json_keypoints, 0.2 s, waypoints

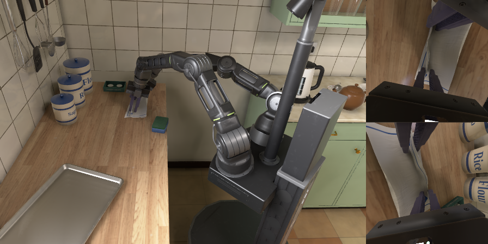R 756 107 25, 41 40 -82, 58 57 57, 15. L 657 193 26, 19 18 -97, -69 -68 -26, 15. Camera -315 967 824, 52 -63 -58, -75 -66 5
{"right": {"points": [706.9, 58.3, 123.8, 745.7, 96.6, 15.4, 766.1, 116.6, 35.5]}, "left": {"points": [635.0, 170.8, 142.4, 645.2, 180.6, 21.9, 669.4, 204.4, 31.0]}}

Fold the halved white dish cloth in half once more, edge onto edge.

{"right": {"points": [709.7, 60.5, 125.9, 744.1, 94.4, 13.2, 773.3, 123.1, 41.8]}, "left": {"points": [638.5, 173.2, 144.5, 643.4, 178.0, 22.1, 677.9, 211.9, 35.0]}}
